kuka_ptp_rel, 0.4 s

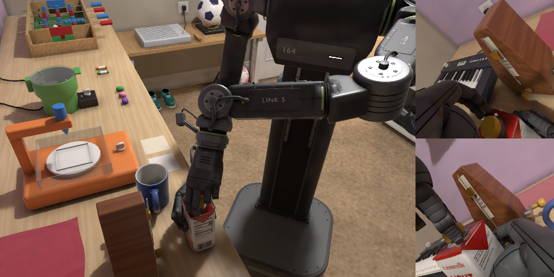R joints -6 7 -10 101 -9 -13 99, 549 -140 76, 69 69 -20, 71 -71 0, 49, tips 13 9 105, 17 71 105, 4 71 105, -11 71 102, -23 70 92. L joints 80 -8 -97 69 45 -80 92, 550 -140 138, 0 0 -100, -99 -12 0, 41, tips 13 -13 105, 20 -66 105, 5 -66 106, -9 -34 56, -18 -33 50. Torso joints 720. Camera 971 45 644, -74 -29 -60, -38 93 1

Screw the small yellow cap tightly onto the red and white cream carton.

R: GRIP(34.7)
R: SET_little({little_x 1.2, little_y 1.0, little_z -0.5})
L: GRIP(34.9)
L: SET_thumb({thumb_x 0.0, thumb_y -3.9, thumb_z 0.0})
L: SET_index({index_x -0.4, index_y 3.6, index_z 0.0})
L: SET_middle({middle_x 0.0, middle_y 4.1, middle_z 0.0})
